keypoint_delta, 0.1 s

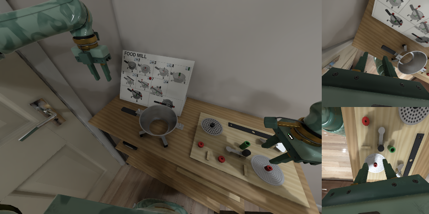R 370 369 135, 0 100 -1, 15 1 99, 42. L -247 246 406, 1 100 0, 99 -1 -14, 42. Base. Camera 493, 0 73 69, 100 0 0

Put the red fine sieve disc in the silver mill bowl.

R511512495491500498513499502 L500500500 B500500500
